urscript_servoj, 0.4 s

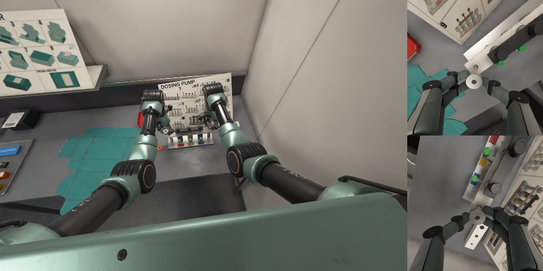R joints 39 -14 54 -11 -94 -21, 607 -109 142, 0 0 -100, 87 49 0, 20, tips 0 -17 145, 12 21 147, -12 20 146. L joints 37 -12 59 -10 -96 56, 601 133 140, 0 0 -100, -65 -76 0, 21, tips 0 19 145, 12 -19 146, -12 -18 146. Torso joints 909. Base. Head -7 57. Camera 127 -8 806, 54 -7 -84, -13 -99 0
servoj([0.6814, -0.2454, 0.9480, -0.1916, -1.6392, -0.3718]) # right
rq_move(214) # right
set_thumb([0.000, -0.017, 0.145]) # right
set_index([0.012, 0.021, 0.147]) # right
set_middle([-0.012, 0.020, 0.146]) # right
servoj([0.6401, -0.2099, 1.0231, -0.1730, -1.6690, 0.9772]) # left
rq_move(213) # left
set_thumb([0.000, 0.019, 0.145]) # left
set_index([0.012, -0.019, 0.146]) # left
set_middle([-0.012, -0.018, 0.146]) # left
set_torso([0.909])
set_base([0.000, 0.000, 0.0000])
set_head([-0.1259, 0.9958])

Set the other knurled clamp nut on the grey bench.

servoj([0.4837, -0.1297, 1.2604, -0.1164, -1.7434, -0.0836]) # right
rq_move(244) # right
set_thumb([0.000, -0.003, 0.139]) # right
set_index([0.012, 0.009, 0.143]) # right
set_middle([-0.012, 0.008, 0.143]) # right
servoj([0.3259, -0.1357, 1.5055, -0.1321, -1.8257, 0.2596]) # left
rq_move(244) # left
set_thumb([0.000, 0.005, 0.139]) # left
set_index([0.012, -0.008, 0.142]) # left
set_middle([-0.012, -0.009, 0.143]) # left
set_base([0.000, 0.000, -0.0007])
